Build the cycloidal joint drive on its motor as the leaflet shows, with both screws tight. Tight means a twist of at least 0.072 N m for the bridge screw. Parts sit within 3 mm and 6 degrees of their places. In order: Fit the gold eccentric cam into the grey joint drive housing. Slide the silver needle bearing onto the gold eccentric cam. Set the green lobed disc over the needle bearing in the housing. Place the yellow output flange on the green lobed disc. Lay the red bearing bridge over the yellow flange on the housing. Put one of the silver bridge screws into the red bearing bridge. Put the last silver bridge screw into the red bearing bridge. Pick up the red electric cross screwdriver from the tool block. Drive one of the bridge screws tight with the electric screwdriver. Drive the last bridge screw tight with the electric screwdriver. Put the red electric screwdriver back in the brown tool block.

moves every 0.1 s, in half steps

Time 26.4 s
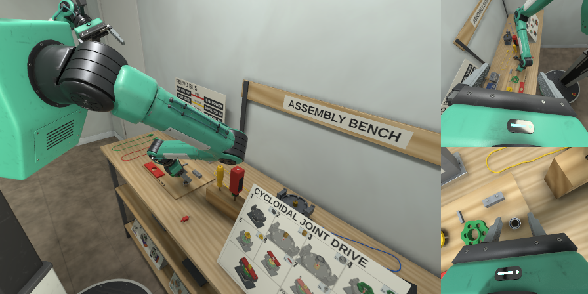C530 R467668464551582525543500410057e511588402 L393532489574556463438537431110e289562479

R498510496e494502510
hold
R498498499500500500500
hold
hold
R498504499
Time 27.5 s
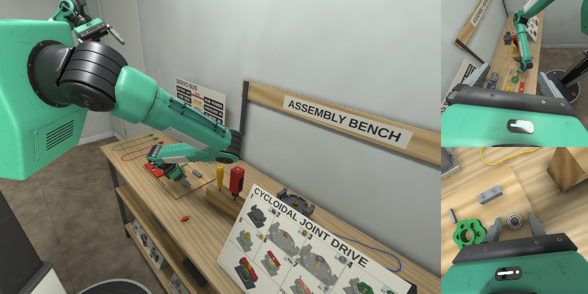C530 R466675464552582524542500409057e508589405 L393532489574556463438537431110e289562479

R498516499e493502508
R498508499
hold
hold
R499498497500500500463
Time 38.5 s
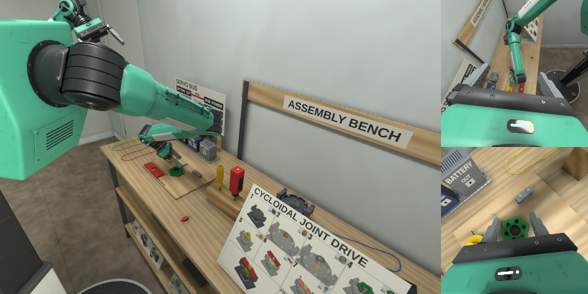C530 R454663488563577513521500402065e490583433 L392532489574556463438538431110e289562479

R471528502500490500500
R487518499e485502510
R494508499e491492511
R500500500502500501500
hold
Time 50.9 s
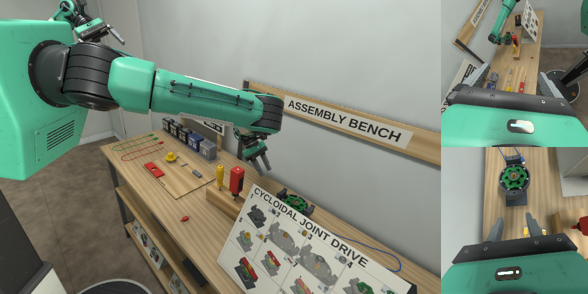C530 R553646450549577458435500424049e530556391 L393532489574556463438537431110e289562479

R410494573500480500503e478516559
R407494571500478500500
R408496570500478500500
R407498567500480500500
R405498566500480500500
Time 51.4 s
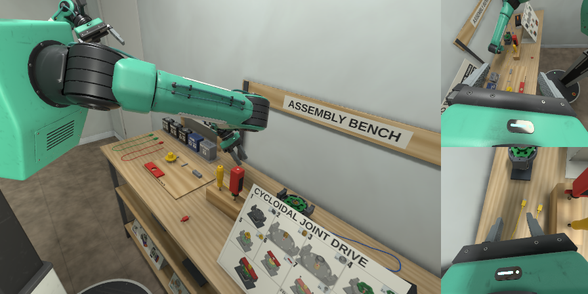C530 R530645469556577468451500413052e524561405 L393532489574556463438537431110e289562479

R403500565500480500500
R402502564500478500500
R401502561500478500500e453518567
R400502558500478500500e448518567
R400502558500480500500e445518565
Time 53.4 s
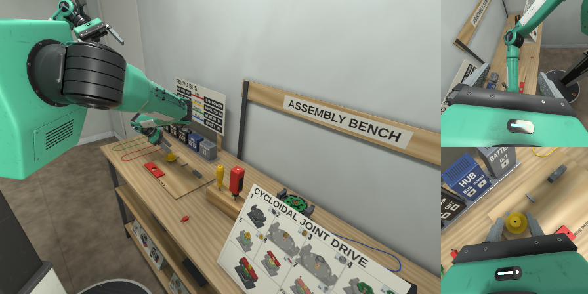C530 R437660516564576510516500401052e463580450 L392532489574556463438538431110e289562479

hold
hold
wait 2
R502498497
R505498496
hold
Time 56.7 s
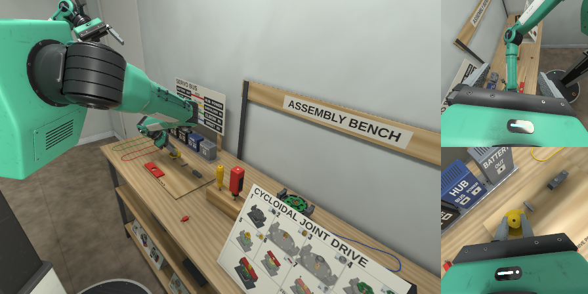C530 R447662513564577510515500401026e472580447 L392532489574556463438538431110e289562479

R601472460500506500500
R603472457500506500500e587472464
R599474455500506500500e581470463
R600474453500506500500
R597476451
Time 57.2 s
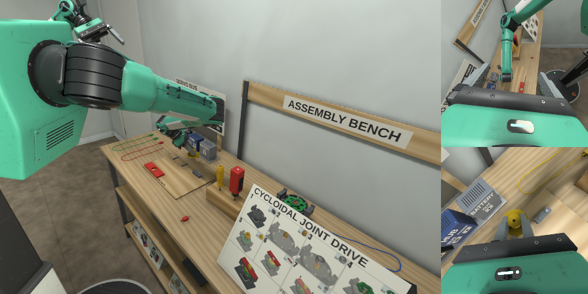C530 R474656502564577507510500400026e496573436 L393532489574556463438538431110e289562479

R597476451498504499500
R597478447499506497500
R595478446501506498500
R593480445500506500500
R594480443500506500500e554466441
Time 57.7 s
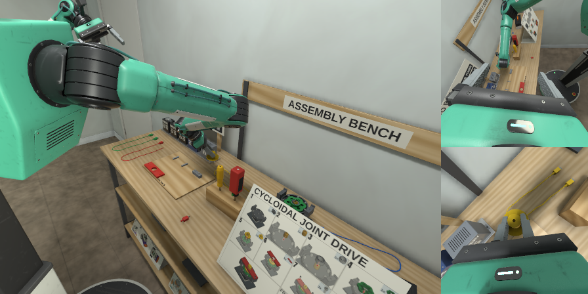C530 R500651489564577504505500400026e514565420 L393532489574556463438538431110e289562479

R591480441500506500500
R592478439500506500500
R591480437498506499500
R589482436
R588482435501504498500
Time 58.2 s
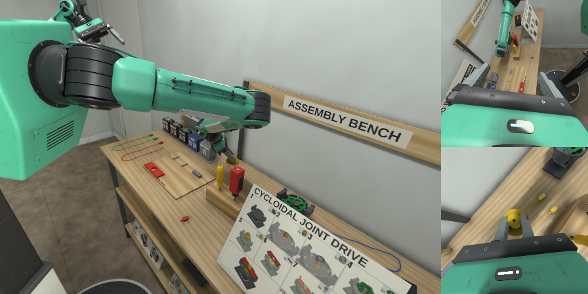C530 R524647473564577500501499400026e527557401 L393532489574556463438538431110e289562479

R586482434501506498500
R585482431500506500500e526466434
R583484430500506500500e522464437
R582484429500506500500e519466435
R581486426e515468437
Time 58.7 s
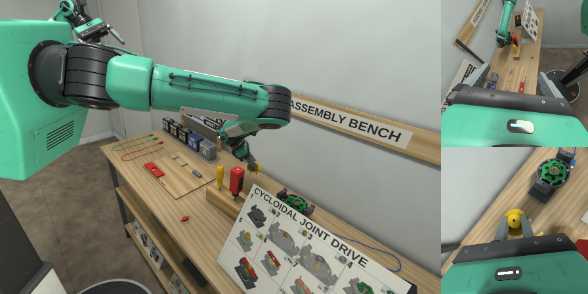C530 R547643456564577497495500400026e534548383 L393532489574556463438537431110e289562479

R580486424501504498500
R578488423501506498500
R578490420500506500500
R578492420500506500500
R573494420500506500500
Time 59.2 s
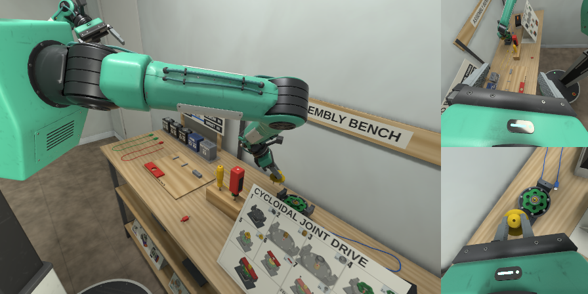C530 R567641438564577495491500400026e536540366 L393532489574556463438538431110e289562479

R569500419
R557510429501504498500
R546520439
R525528464498502499500
R509530484
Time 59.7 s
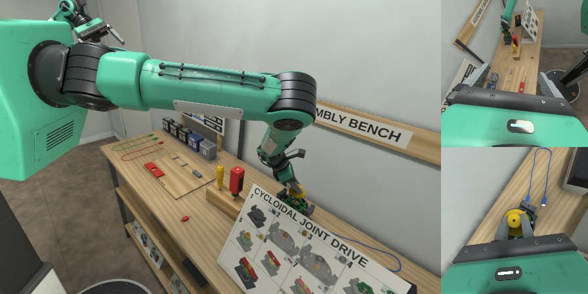C530 R583646419564577492488500401026e536537359 L393532489574556464438538431110e289562479

R498522499
R497510498
hold
hold
hold
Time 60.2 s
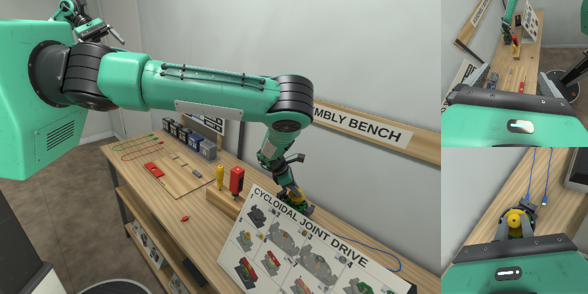C530 R583649419564577492487500401026e536538361 L393532489574556463438537431110e289562479

hold
hold
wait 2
R494496499
hold
hold
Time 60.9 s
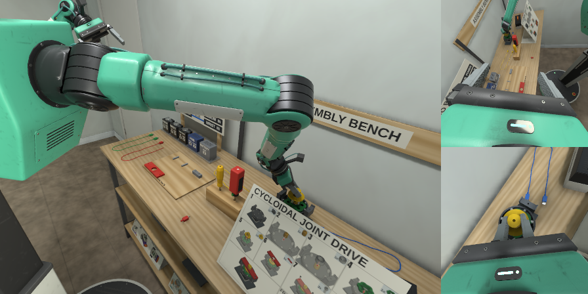C530 R583649419564577492487500401026e536538361 L393532489574556463438537431110e289562479

hold
R498498499
R498500499500502500500
R500502500
R500502500
R501504498500502500500
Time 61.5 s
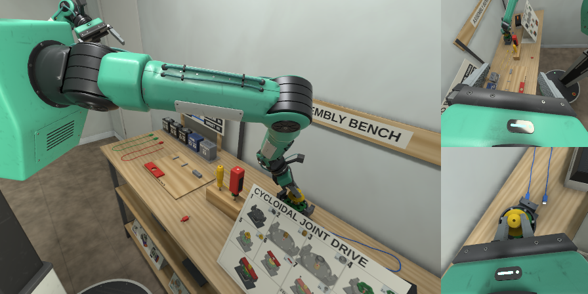C530 R583650419564577491486499401026e536539362 L393532489574556463438537431110e289562479

R499506497
R498508499
R497508498
R497508498
R497506498
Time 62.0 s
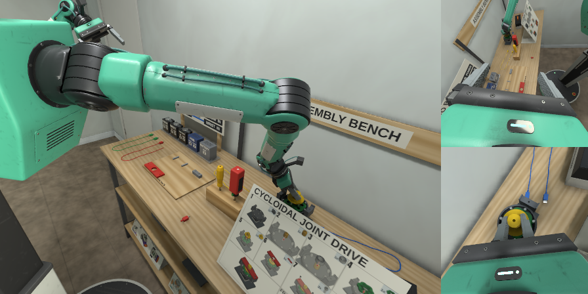C530 R583653419563577490486499401026e536541363 L393532489574556463438537431110e289562479

R498506499
R498506499
R497508498
R498508496
R497508498
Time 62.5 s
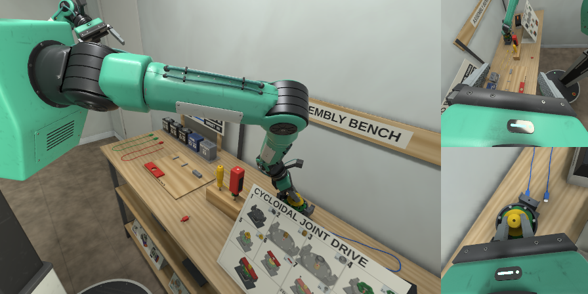C530 R584656419563577490486499401026e536542365 L393532489574556463438537431110e289562479

R498506499
R498504499
R497502498
R497502498
hold
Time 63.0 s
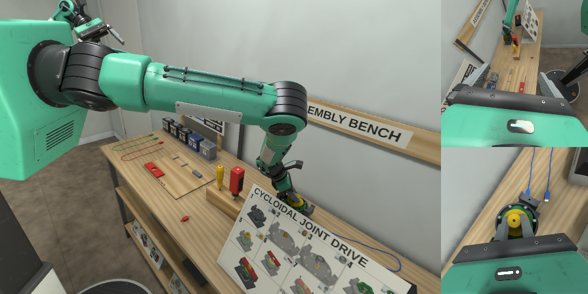C530 R584657419564577490486500401026e536543366 L393532489574556463438538431110e289562479

hold
R498498499
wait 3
R497496498
hold
hold
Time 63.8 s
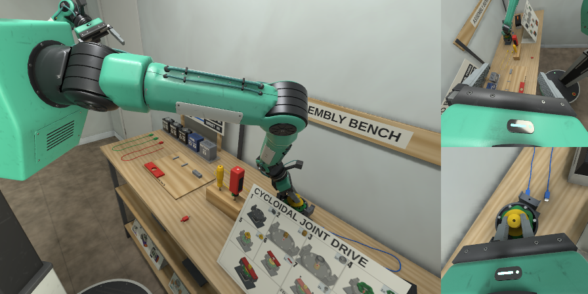C530 R584657419563577490486499401026e536543365 L393532489574556463438537431110e289562479

hold
R498496499500500500510
hold
hold
R497496498
R497492498
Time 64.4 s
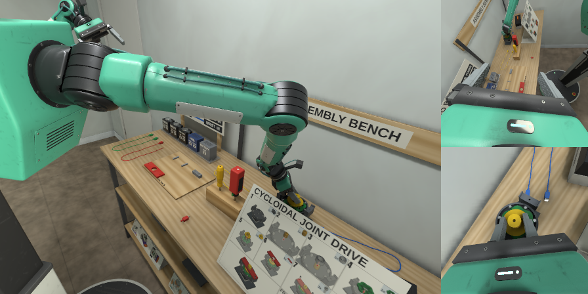C530 R584657420563577490486499401036e536543365 L393532489574556463438537431110e289562479

R497478498501500498500
R497462498
R491456525502490501500
R480460564502476501500
R465472598500464500500
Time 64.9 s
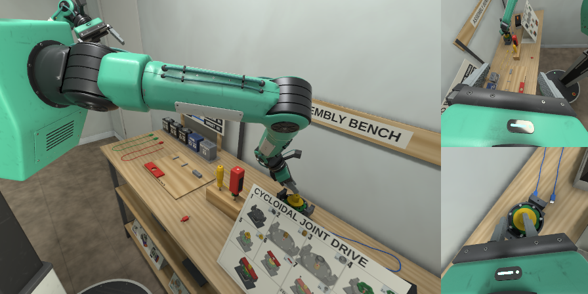C530 R581648428564577498497500400036e536540363 L393531489574556464438538431110e289562479

R458484610500462500500
R451494610499462502500
R447498606499460502505
R442498603502460501500
R438500598502460501507e496516548
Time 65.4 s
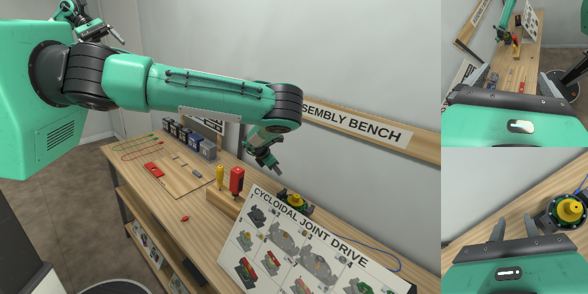C530 R569647454560578518529500404041e535545372 L393532489574556463438537431110e289562479

R431502597500462500500e494518552
R426502594500462500504
R420506588499462502500
R418506584499460502503
R413508580499460502500
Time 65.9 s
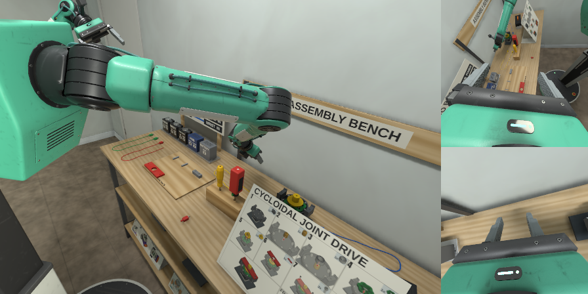C530 R548649481548579539563499423052e533550384 L393532489574556463438537431110e289562479

R407508574502460501504e486518554
R403508569502462501500
R399508565499462502503
R395512555497460501500
R393510552500460500504
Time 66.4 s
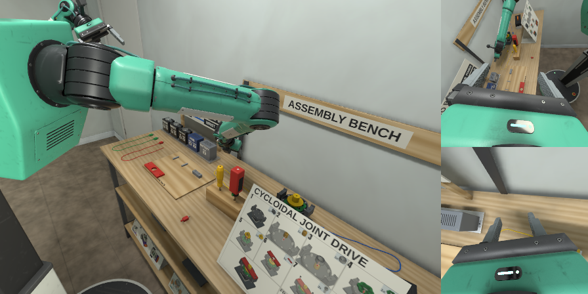C530 R522653498531580552587500450063e530554395 L393532489574556463438537431110e289562479

R389512543500462500500e481516546
R387512537499462502503e479512550
R384512531499460502500e478514547
R382512523499460502503e477514544
R382514514500462500500e477516540
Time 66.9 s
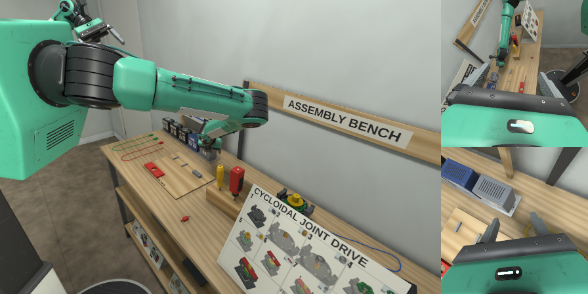C530 R495656506512580559598500480069e525558406 L393532489574556463438537431110e289562479

R380514508500462500500e475514544
R380516501497460501500
R379514498497460501500
R380514489500462500500e471512543
R381514483500462500500
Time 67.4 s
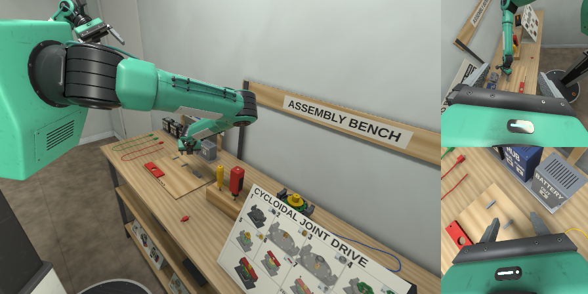C530 R461661506489581558598500518069e518562416 L393532489574556463438537431110e289562479

R382514477500460500500
R385516472497460501500
R386518465498462499500e462510547
R391516466498462499500e461510545
R398518461498464499500e467520530
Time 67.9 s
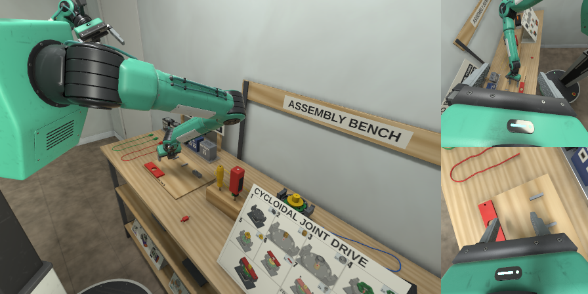C530 R432666499470582549586500552069e510565426 L393532489574556463438537431110e289562479

R410516460500468500500e470522524
R428516464500474500500
R450512474500482500500
R470510483499488502500e484514507
R485506489e492514498
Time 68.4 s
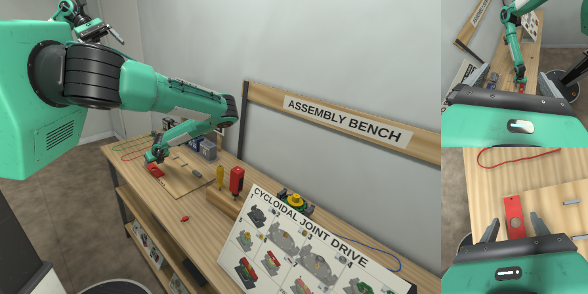C530 R418669492462582543575500566069e504570430 L393532489574556463438538431110e289562479

R494502494500498500500e497510498
hold
hold
hold
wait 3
R500500496
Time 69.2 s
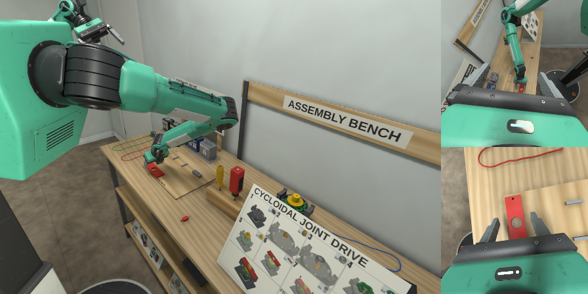C530 R417670492462582543575500567069e504571429 L393532489574556463438538431110e289562479

hold
hold
hold
R499504497
R501510498
R501516498
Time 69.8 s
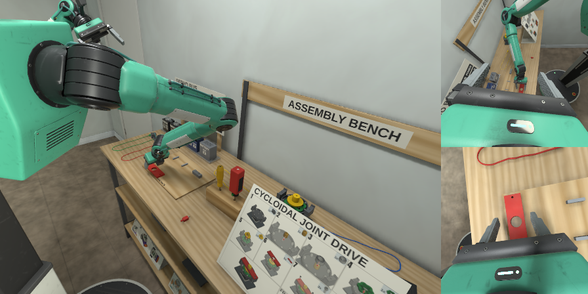C530 R418671491462582543575500567069e504572429 L393532489574556463438538431110e289562479

R501522498
R501526498
R501522498
R501516498
R499508497
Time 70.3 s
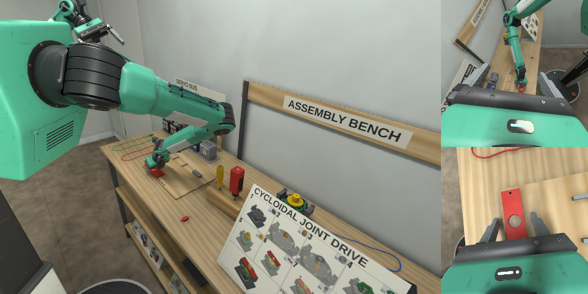C530 R418677492462582543575500567069e502576428 L393532489574556463438538431110e289562479

hold
hold
R499498497500498500463
hold
hold
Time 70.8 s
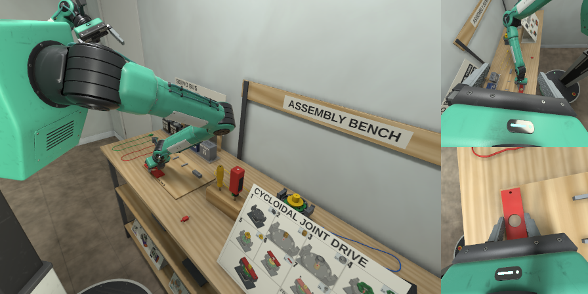C530 R418678491461582542574500567043e502576428 L393532489574556463438538431110e289562479

hold
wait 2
R498486499
R502472501500504500500
R520452509500514500500e518476496
R542438519500528500500e529474485
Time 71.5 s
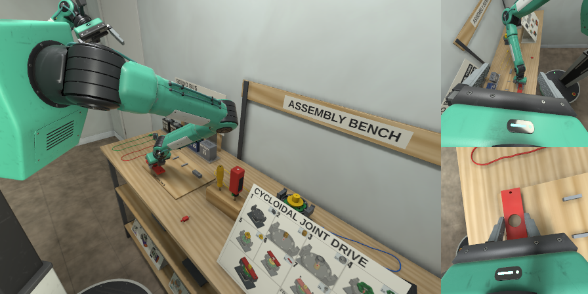C530 R421671493464582545579500562042e504574427 L393532489574556463438538431110e289562479

R567434531500538500500e535476474
R589438537500546500500e537478468
R605444539500548500500e535478467
R608450536500548500500e531478469
R610454533501548498500e528480470
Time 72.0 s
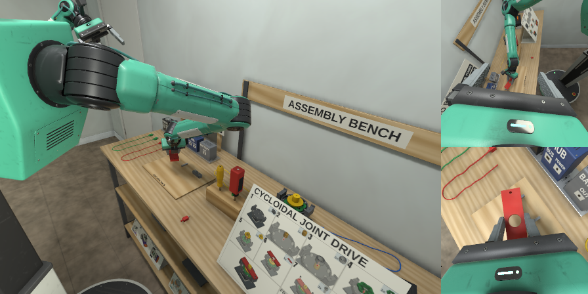C530 R443658502483582554596501529042e514567419 L393532489574556463438538431110e289562479

R613454527501550498500e526480471
R615456519500550500500e525480473
R614458514500548500500e522482473
R615460508501548498500e521480475
R616460502501548498500e520476477
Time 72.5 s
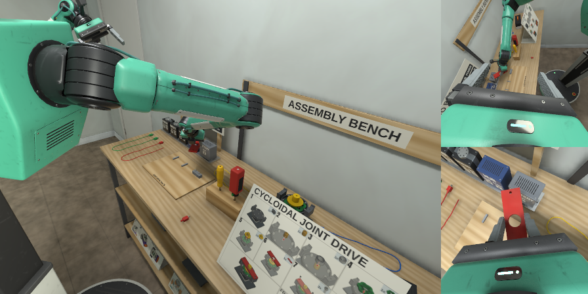C530 R477646508511582556598500480042e522561410 L393532489574556463438538431110e289562479

R618460495500550500500
R619462489500550500500
R617464481501550498500
R617466472501548498500e516478477
R615468464500548500500
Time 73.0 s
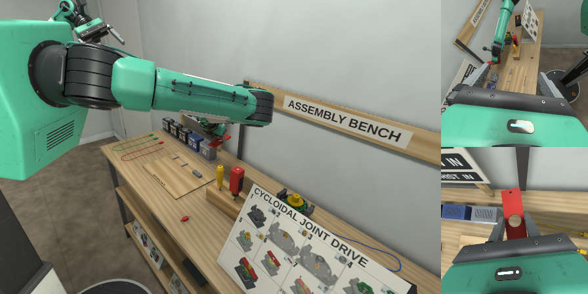C530 R508637504534582546580501440042e527556402 L393532489574556463438537431110e289562479

R613468458500548500500
R608472451498550499500
R605472445498550499500
R604474435500550500500
R599476430501548498500e512478470
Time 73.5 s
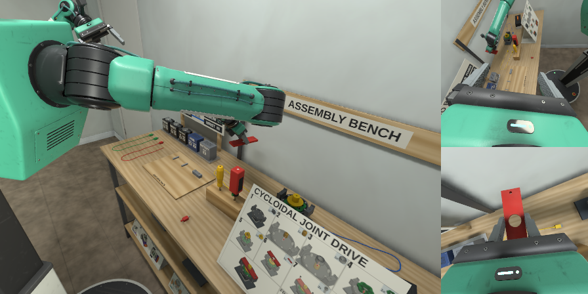C530 R537631490550582526545501411042e531551392 L393532489574556463438537431110e289562479

R594480423501548498500
R590480418498548499500
R584486409498548499500
R578490406500548500500
R574494402500550500500
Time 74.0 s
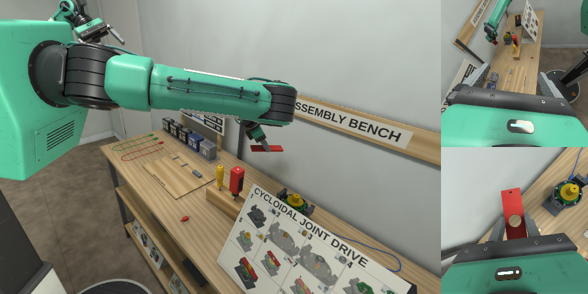C530 R560627467557582502503500400042e534546381 L393532489574556463438537431110e289562479

R568496396500550500500
R563502393500548500500
R557506392500548500500
R550514388498548499500
R544520389498548499500
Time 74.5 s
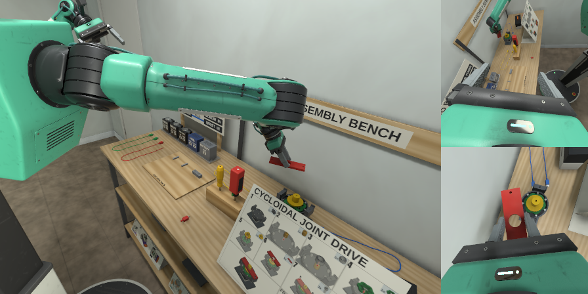C530 R576630439552582477459500409042e536542370 L393532489574556463438538431110e289562479

R538532393500548500500
R529544399500548500500
R519556419500544500500
R508562445500536500500
R502556471500522500500e496522532
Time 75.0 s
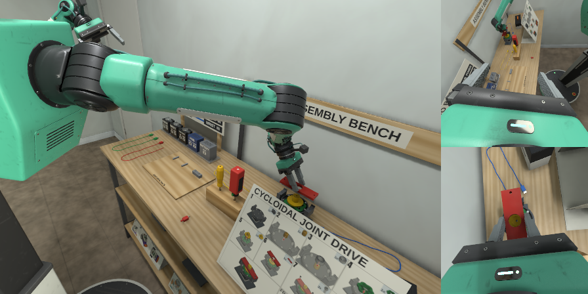C530 R583645419540582459428500431042e536544368 L393532489574556464438538431110e289562479

R498544487500510500500e497520530
R497522498e497518517
R495510497e499514511
hold
hold
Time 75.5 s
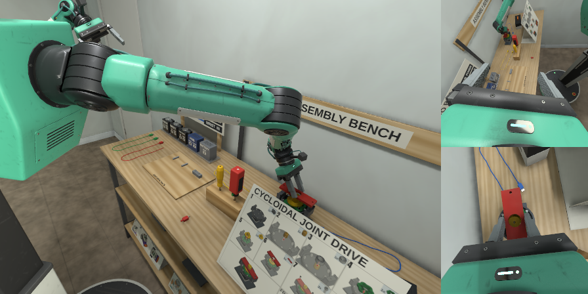C530 R583650418539582458427500432042e535546372 L393532489574556463438538431110e289562479

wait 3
R498496499
hold
hold
R496496500
hold
R498496499
hold
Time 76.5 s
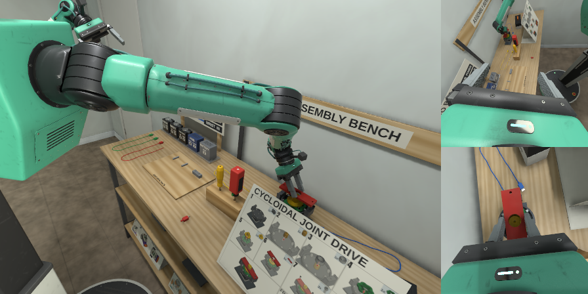C530 R583650418539582458427500432042e535547372 L393532489574556463438537431110e289562479

hold
R496498500
R497500501500502500500
R497502501
R497504501
R497506501
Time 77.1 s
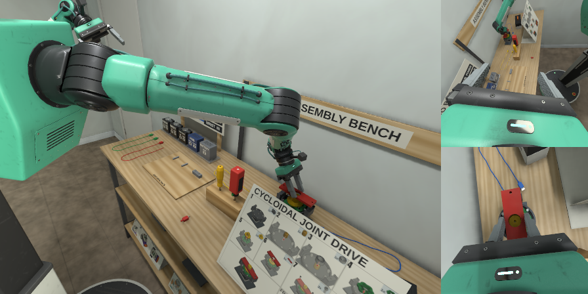C530 R583651419538582457426500433042e535547373 L393532489574556463438537431110e289562479

R497508498
R497508498
R497508498
R497508498
R498508496
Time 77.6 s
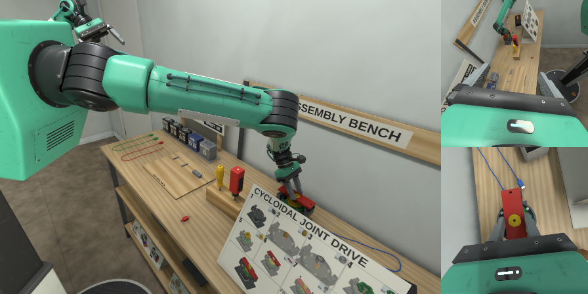C530 R582654419538582457426500433042e535549374 L393532489574556463438537431110e289562479

R499506497
R498506499
R497508498
R497508498
R498506499
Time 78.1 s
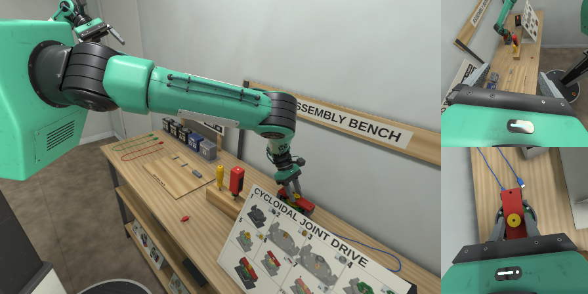C530 R583656419538582457426500433042e534551375 L393532489574556463438537431110e289562479

R498504499
R497502498
R497500498
R497500498
hold
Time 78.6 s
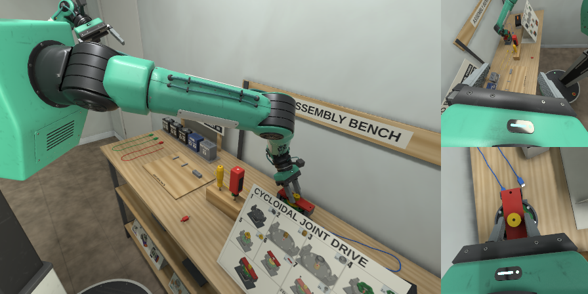C530 R583657419539582457426500433042e534551376 L393532489574556463438538431110e289562479

hold
R497500498502500501510
hold
hold
hold
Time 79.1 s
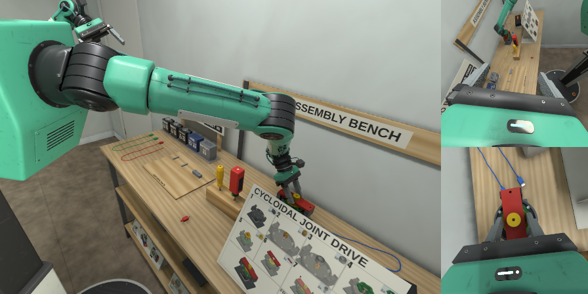C530 R583658419538582457426500433052e534552376 L393532489574556463438537431110e289562479

R498492499
R498486499
R499474497
R498458496
R484452516501496498500
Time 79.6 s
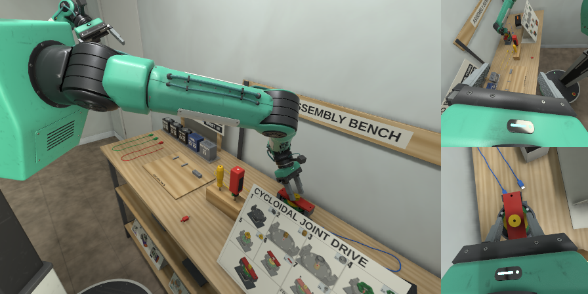C530 R582652419538582458426500433052e535549374 L393532489574556463438537431110e289562479

R461454549499486497500
R440468574498480499500
R429484584498478499500
R423496583498478499496
R418502580499478497500
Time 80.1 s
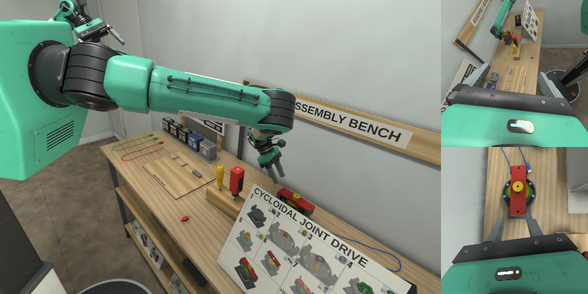C530 R566647439547581465440500420048e534550379 L393532489574556463438537431110e289562479

R415504576499478497497
R413508573498478499500e484524560
R409510571498478499497
R408510570499478497500
R404512563499478497497
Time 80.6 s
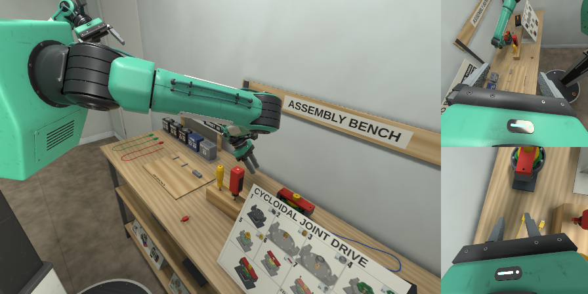C530 R543649458555580474457500410040e530556392 L393532489574556463438537431110e289562479

R404512560499478497500
R401514557499478497497
R400516554499478497500
R398516550498478499500e464526564
R397518548500478500500
